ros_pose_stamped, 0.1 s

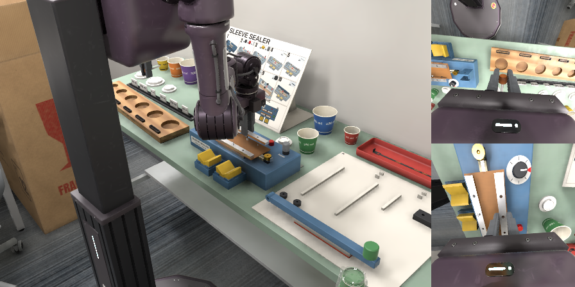R 363 -46 103, -1 -1 -100, 100 -6 -1, 16. L 248 295 238, 0 0 -100, 5 100 0, 17. Base. Camera -479 -870 779, 56 65 -52, 73 -68 -6
right_pose: {position: {x: 0.3627, y: -0.0463, z: 0.1031}, orientation: {x: -0.727, y: -0.686, z: 0.004, w: 0.000}}
right_gripper: {position: 0.0156}
left_pose: {position: {x: 0.2485, y: 0.2947, z: 0.2381}, orientation: {x: -0.027, y: -1.000, z: 0.002, w: 0.002}}
left_gripper: {position: 0.0167}
base: {forward: 0.0000, left: 0.0000, turn_left: 0.000}

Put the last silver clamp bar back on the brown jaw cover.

right_pose: {position: {x: 0.3626, y: -0.0454, z: 0.1009}, orientation: {x: -0.727, y: -0.686, z: 0.004, w: 0.000}}
right_gripper: {position: 0.0000}
left_pose: {position: {x: 0.2485, y: 0.2947, z: 0.2382}, orientation: {x: -0.027, y: -1.000, z: 0.002, w: 0.002}}
left_gripper: {position: 0.0000}
